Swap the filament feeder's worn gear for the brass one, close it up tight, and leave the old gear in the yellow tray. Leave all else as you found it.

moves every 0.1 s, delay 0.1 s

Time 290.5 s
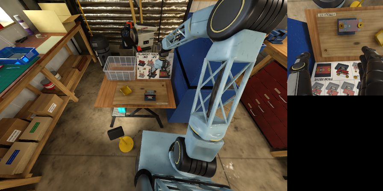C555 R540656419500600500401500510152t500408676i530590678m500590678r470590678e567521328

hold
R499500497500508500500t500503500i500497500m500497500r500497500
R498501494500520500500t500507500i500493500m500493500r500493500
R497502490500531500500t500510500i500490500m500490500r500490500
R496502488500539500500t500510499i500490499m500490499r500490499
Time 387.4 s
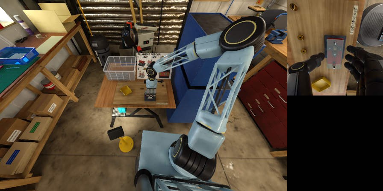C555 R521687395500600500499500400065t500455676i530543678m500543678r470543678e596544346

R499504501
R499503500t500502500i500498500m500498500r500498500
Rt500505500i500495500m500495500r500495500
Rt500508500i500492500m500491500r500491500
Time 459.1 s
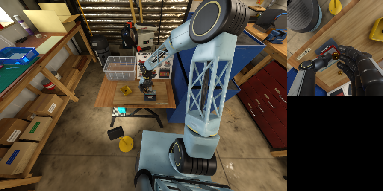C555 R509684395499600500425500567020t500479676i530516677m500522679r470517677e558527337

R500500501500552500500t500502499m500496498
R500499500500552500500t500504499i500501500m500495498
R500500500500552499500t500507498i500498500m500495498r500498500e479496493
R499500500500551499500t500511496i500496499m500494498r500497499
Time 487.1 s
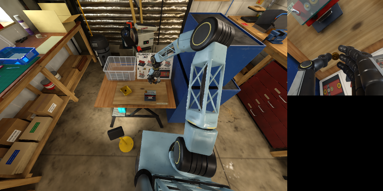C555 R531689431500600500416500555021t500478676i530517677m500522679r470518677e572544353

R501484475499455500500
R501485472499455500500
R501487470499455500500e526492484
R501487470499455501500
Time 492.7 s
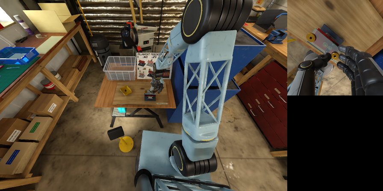C555 R532684394499600499586501551021t500476676i530516677m500520678r470517678e546521328

R500500501501552499500t500504499r500501500
R501500501501552499500t500503499m500498499
R501501501500551500500e481502497
R501501501500551500500r500501500
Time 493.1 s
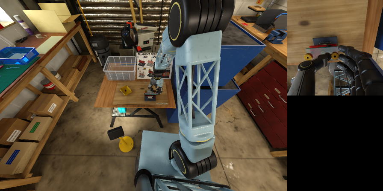C555 R532684395500600500597500477021t500476677i530517678m500520678r470518678e535521326

R501500500500552500500t500504499
R500500499500552499500t500505498m500497499r500499500
R501500499500549499500t500506498i500499500
R501500499500532500500
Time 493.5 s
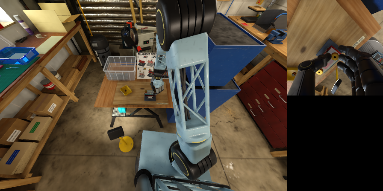C555 R532684395500600500553500415021t500476677i530517678m500521678r470518678e526523325

R501500499500512500500
hold
hold
Rt500504499m500498500
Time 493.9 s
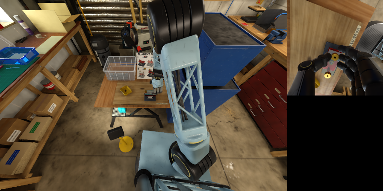C555 R532684395500600500526500404021t500477676i530516678m500521678r470517678e522524324

Rt500501500m500499500
Rt500499500m500501500
Ri500501500r500501500
Rt500499500i500502500m500501500r500502500
R500500500500500500500m500502500
Rt500498500i500504500m500503500r500503500
Rt500494499i500508500m500506500r500508500
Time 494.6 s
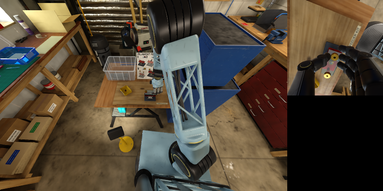C555 R532684395500600500527500404024t500475677i530518678m500522678r470519678e522524324

Rt500493499i500509500m500506500r500509500
Rt500496499i500507500
Rm500502500
hold
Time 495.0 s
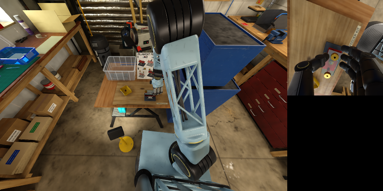C555 R532684395500600500527500404036t500469676i530526678m500528678r470527678e522524324

hold
R500498500
R500496500500498500500i500501500
R499497500500481500500
R500499500500461500500
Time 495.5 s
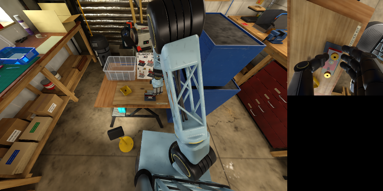C555 R532683395500600500528500404036t500469676i530528678m500529678r470528678e522523323

R501500501500451500500e525496505
R500500500500449500500
R500500500500449500500
R500500499499449500500
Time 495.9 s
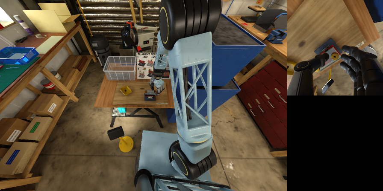C555 R532683395500600500581500441036t500469676i530528678m500529678r470528678e531521325

R500500500499450501500
R500500500500450501500
R500500500500449501500
R500500499500449500500
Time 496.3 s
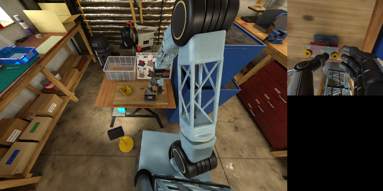C555 R532683395500600500599500513036t500469676i530529678m500529678r470528678e540521327

R500500500500450500500
R500500500500450501500e526501505
R501500500500450501500
R501500500500449500500
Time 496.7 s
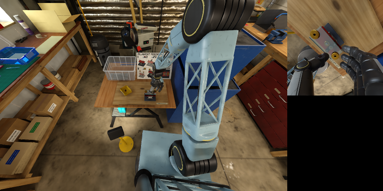C555 R532683395500600500562500578036t500469676i530529678m500529678r470528678e549521328

R499500500500449500500
R500500500499450500500
R501500500499450500500
R501500500500450501500
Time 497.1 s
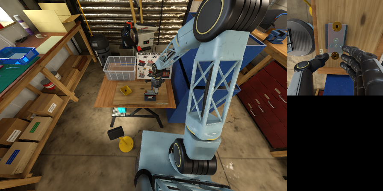C555 R532683395501600500491500600036t500469676i530529678m500529678r470528678e559522330

R500500500500449501500e528505505
R501500499500449500500
R500500500500450500500
R500500500500450500500
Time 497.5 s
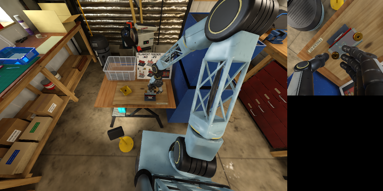C555 R532683395500600500425500566036t500469676i530529678m500529678r470528678e569524332

R500500500500449500500
R500500500499449500500
R500500500499450500500e530512507
R501500500500450501500
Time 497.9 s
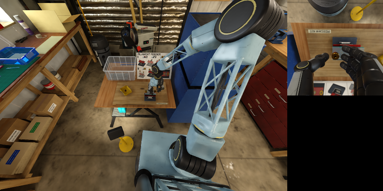C555 R532683395500600500400500495036t500469676i530529678m500529678r470528678e579527335

R500500500500450501500
R499501500500451500500
R499503500500452500500
R501503500500453500500m500499499
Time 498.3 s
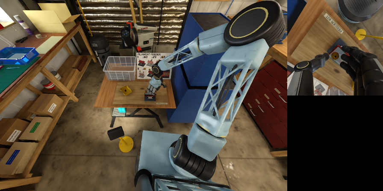C555 R532683395500600500430500429036t500469676i530529678m500529678r470528678e591533337

R501501500500467500500t500504500i500497500m500495499r500496500
R500500500500486500500t500507500i500493500m500495500
R499500500500497500500t500504500i500491500r500495500
Rt500504500i500496500m500496500r500495500
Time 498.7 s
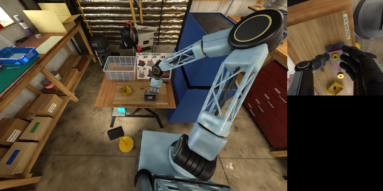C555 R532684395500600500471500404030t500472676i530526678m500525678r470526678e598537339

Rt500504500i500496500m500495500r500495500
Rt500504500
Rt500501500i500501500m500500499r500501500
Rt500504499i500499500m500498499r500499500
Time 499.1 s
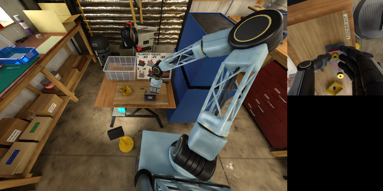C555 R532684395500600500471500404022t500476676i530520678m500522678r470521678e598538339

Rt500508497i500497499m500496499r500497499
Rt500509496i500495498m500495498r500496498
R500500499500514500500t500510496i500495498m500493498r500495498
R500500499500533500500t500509497i500496499m500492498
R500499498500545500500i500498500e479487494
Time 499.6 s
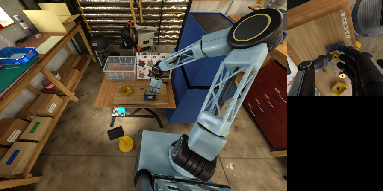C555 R532684395500600500464500407020t500479675i530516676m500522678r470517676e596537339

R500499499500549500500r500499500
R500500499500550500500
R500500499500550500500r500499500
R500499499500550500500i500499500
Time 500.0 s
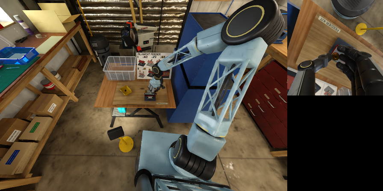C555 R532684395500600500408500460019t500479675i530514676m500522678r470515676e587531337

R500499500500550500500
R499500500500550499500m500491497
R499500500500551499500m500490497e476492497
R500500500500551500500
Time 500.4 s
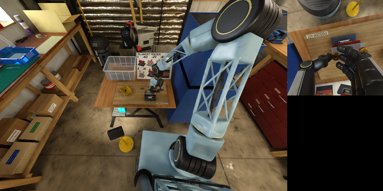C555 R532684395500600500406500533019t500479675i530513676m500522678r470514676e575526334

R500500501500551500500
R500500500500552500500
R500500500500552500500
R500500501500552500500
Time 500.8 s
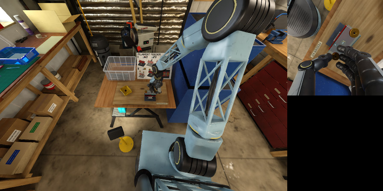C555 R532684394500600500456500590019t500479675i530513676m500522678r470514676e566523332

R500500501500552499500
R501499501500551499500t500507498m500491498
R501499501500551500500
R501500501500552500500
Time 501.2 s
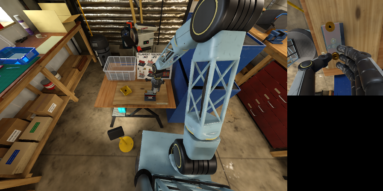C555 R532684395500600500522500598019t500479675i530513676m500522678r470514676e555522330

R501500501500552499500t500507498i500501501r500500501
R501500500500552499500t500507498m500493498r500501501
R502500500500552499500t500506498i500501501m500494498e480500496
R502501500500551499500t500505498i500501500m500495498r500502500
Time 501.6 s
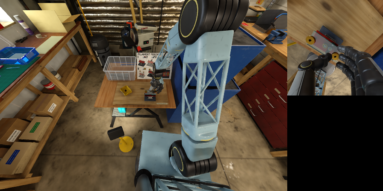C555 R532684395500600500589501545020t500478676i530514677m500521679r470515677e545521328

R501501500500551500500t500504498i500502500
R500500500500552500500t500504499r500502501
R501500499500552499500t500505498i500501500r500500501
R500501499500552499500t500509498i500498500m500493498r500498500
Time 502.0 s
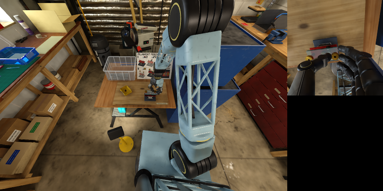C555 R531684395499600500595501470020t500477676i530516677m500521678r470517677e537521327

R500501500500552499500t500510497r500497499
R501501500500551499500t500509497
R500501499500550499500t500506498m500494498r500500499
R500500499500534500500t500504499i500501500m500494498r500502500
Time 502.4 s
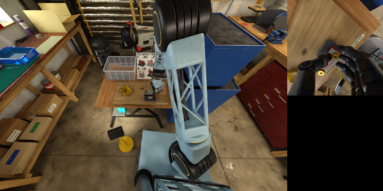C555 R532684395500600500547500412019t500479675i530514677m500521679r470514677e526523325

R501500499500514500500t500503499i500502500m500495498r500502501
Rt500502499r500502501
Rt500503499
hold
